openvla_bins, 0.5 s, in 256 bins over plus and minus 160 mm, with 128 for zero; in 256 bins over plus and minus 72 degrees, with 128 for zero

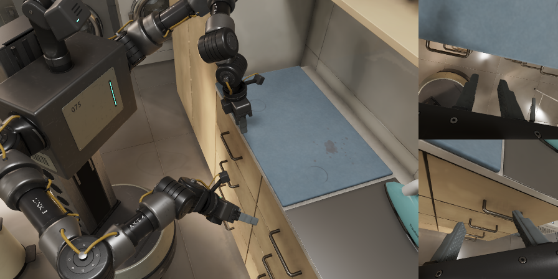R 103 221 971, 78 37 50, 49 14 -86, 77. L 100 -44 1051, 19 69 70, 31 64 -71, 33. Camera 1715, 0 -68 -73

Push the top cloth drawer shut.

done
